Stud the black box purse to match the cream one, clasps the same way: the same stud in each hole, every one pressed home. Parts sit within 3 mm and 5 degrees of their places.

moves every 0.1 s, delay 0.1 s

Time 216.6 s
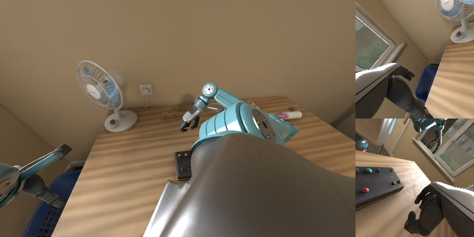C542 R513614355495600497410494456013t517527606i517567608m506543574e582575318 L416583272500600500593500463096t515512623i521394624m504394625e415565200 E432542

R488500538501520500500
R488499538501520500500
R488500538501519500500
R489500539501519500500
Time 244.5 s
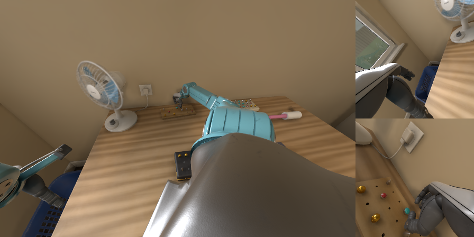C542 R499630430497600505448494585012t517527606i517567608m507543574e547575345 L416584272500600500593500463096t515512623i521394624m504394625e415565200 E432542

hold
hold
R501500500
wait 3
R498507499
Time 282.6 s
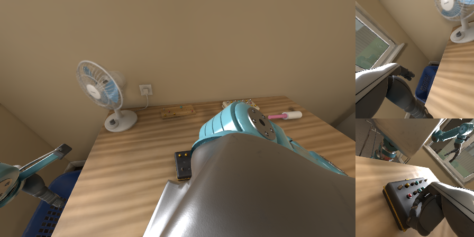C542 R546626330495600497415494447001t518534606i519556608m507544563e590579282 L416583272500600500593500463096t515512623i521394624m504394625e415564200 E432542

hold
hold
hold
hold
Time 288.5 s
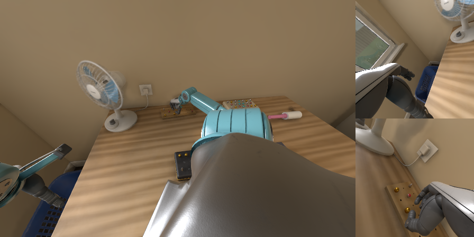C542 R495631412496600505439494579010t518529606i518565608m507544574e557583335 L416583272500600500593500463096t515512623i521394624m504394625e415564200 E432542

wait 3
R498507499500501499500
R496513498
R497514499
R499512501
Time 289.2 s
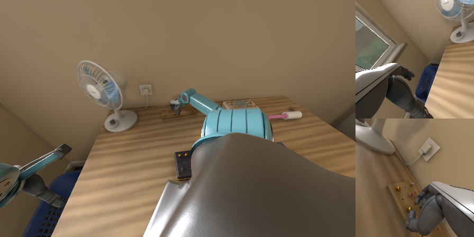C542 R494633412497600505439494579010t518529606i518565608m507544574e556584335 L416583272500600500593500463096t515512623i521394624m504394625e415564200 E432542

R501509501
R501506500
hold
hold
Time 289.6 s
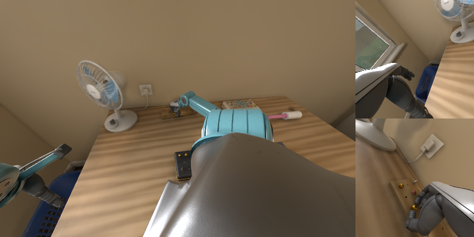C542 R494637412497600505439494579010t518529606i518565608m507544574e555585334 L416583272500600500593500463096t515512623i521394624m504394625e415564200 E432542

hold
Rt500504500i501495500
hold
Rt500504500i500495500
Ri500495500
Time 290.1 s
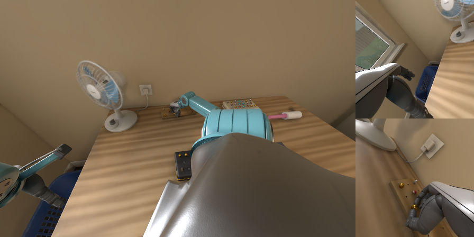C542 R494637412497600505439494579005t518533606i518561608m507544574e555585334 L416583272500600500593500463096t515512623i521394624m504394625e415564200 E432542

Rt500499500i499500500
Ri500499499m500500499
Rt501502499i501497498m500500497
Rt500504498i501495497
R500498500i501496498m500500497
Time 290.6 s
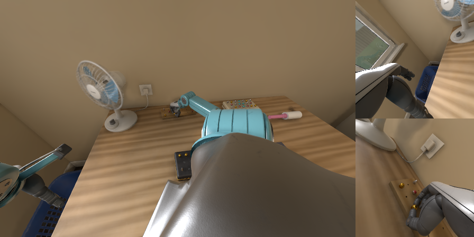C542 R494637412497600505439494579003t518533606i518559607m507544572e555585334 L416583272500600500593500463096t515512623i521394624m504394625e415564200 E432542

R500494501t500505498i501495498m500500497
R500488501m500500497
R500484500m500500497
R501479498500497500500m500500497
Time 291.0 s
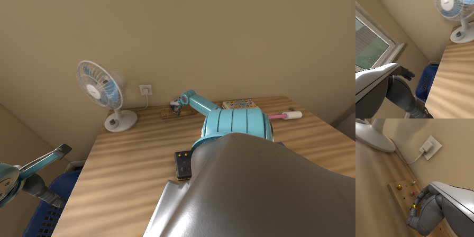C542 R494634412497600505439494579002t518534606i519558607m507544569e556585334 L416583272500600500593500463096t515512623i521394624m504394625e415564200 E432542

R502473497500493500500m500500497
R504469493500488500500
R507469484500483500500i501494498m500500497
R512473475499481500500
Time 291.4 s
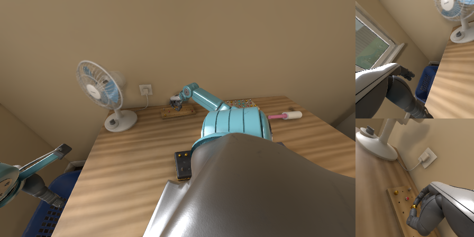C542 R495623409496600505430494571002t518534606i519559607m507544565e559580335 L416583272500600500593500463096t515512623i521394624m504394625e415564200 E432542

R518481467499480500500
R521489463499480500500t501504498m500501499
R522496462499480500500
R522499462499480500500
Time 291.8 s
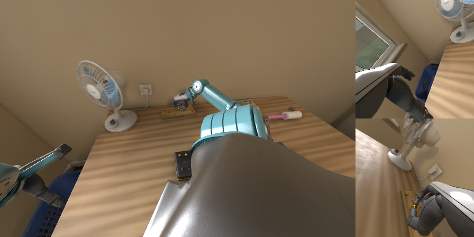C542 R503615396495600504413494548002t518534606i519558608m507545563e568579329 L416583272500600500593500463096t515512623i521394624m504394625e415564200 E432542

R521501461499480500500
R521501461499480500500
R521501461499480500500
R521501461499480500500
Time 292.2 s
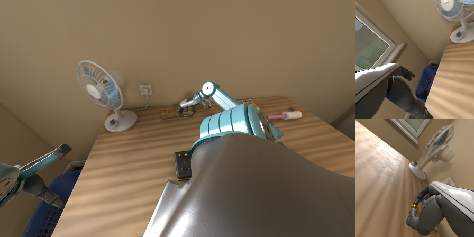C542 R512615380494600502402494521002t518534606i519558608m507545563e576581320 L416583272500600500593500463096t515512623i521394624m504394625e415564200 E432542

R521501461499480500500
R521501461499480500500
R521501461499480500500
R522501461499480500500
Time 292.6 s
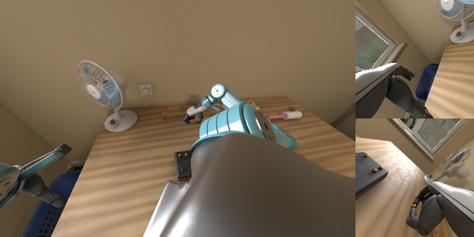C542 R520615363494600500400494493002t518534606i519558608m507545563e582581310 L416583272500600500593500463096t515512623i521394624m504394625e415564200 E432542

R523502460499480500500
R523503460499480500500
R521503460499480499500
R519505462499481499500
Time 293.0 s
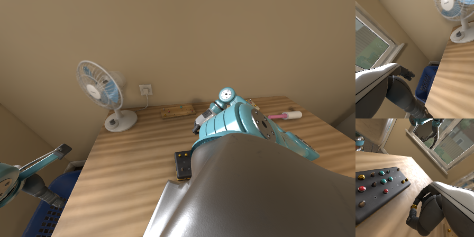C542 R530616347494600499407494465002t518534606i519558608m507545563e587579300 L416583272500600500593500463096t515512623i521394624m504394625e415564200 E432542

R516509466499481500500
R514511472499480500500
R512511477499480500500
R509509482499482500500
